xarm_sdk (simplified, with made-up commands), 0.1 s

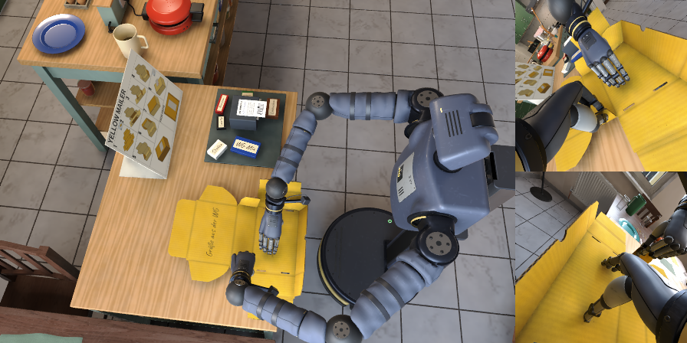R 497 135 876, 1 1 -100, 3 100 1, 96, tips 15 -12 123, 21 106 124, 5 108 125, -12 107 122, -28 103 103. L 575 269 922, 6 -5 -100, 0 100 -5, 0, tips 15 -39 123, 17 -51 125, 6 -45 63, -10 -42 57, -22 -42 52. Base. Camera 472 551 2304, 8 -42 -90, -99 -13 -3
right.set_servo_cartesian([496.8, 134.6, 875.9, 179.5, 0.7, 178.2])
right.set_gripper_position(850)
right.move_thumb(15.1, -12.4, 122.6)
right.move_index(21.3, 105.6, 124.3)
right.move_middle(4.7, 107.8, 124.9)
right.move_ring(-12.5, 106.7, 121.6)
right.move_little(-27.8, 103.3, 102.8)
left.set_servo_cartesian([574.7, 269.1, 922.2, -177.3, 3.2, 180.0])
left.set_gripper_position(0)
left.move_thumb(14.8, -39.2, 123.5)
left.move_index(16.8, -50.6, 124.9)
left.move_middle(6.4, -44.6, 63.1)
left.move_ring(-9.9, -41.7, 56.7)
left.move_little(-21.8, -41.5, 51.6)
base.move(0.0, 0.0, 0.0)

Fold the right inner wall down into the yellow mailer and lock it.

right.set_servo_cartesian([496.4, 132.7, 863.6, 182.4, 0.1, 178.1])
right.set_gripper_position(847)
right.move_thumb(15.0, -11.7, 123.8)
right.move_index(21.3, 105.1, 124.6)
right.move_middle(3.1, 110.2, 126.8)
right.move_ring(-12.4, 106.7, 121.7)
right.move_little(-28.0, 104.1, 102.2)
left.set_servo_cartesian([558.4, 269.4, 917.2, -178.5, 11.7, 179.9])
left.move_thumb(19.4, -67.8, 109.1)
left.move_index(23.2, -21.9, 108.1)
left.move_middle(6.4, -44.7, 62.9)
left.move_ring(-10.0, -42.3, 56.1)
left.move_little(-21.4, -41.6, 51.5)
base.move(-0.1, 0.0, 0.0)
